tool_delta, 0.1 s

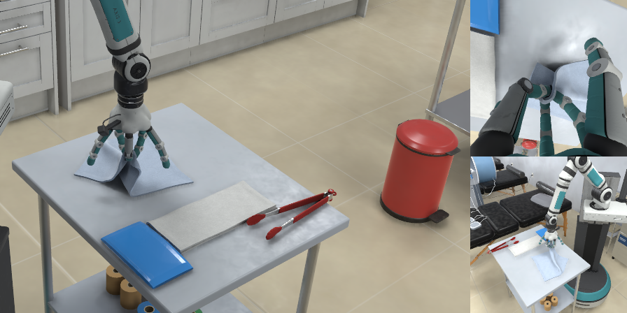R -158 1079 1587, 0 100 0, -6 0 100, 5, tips 0 -8 141, 89 -29 145, 6 9 143, -12 4 143, -89 -29 145. Camera 1179, 5 55 83, 100 -9 0

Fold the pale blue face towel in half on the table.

R467516509500500514495t500515489i501500499m491486489r516490489l499500500
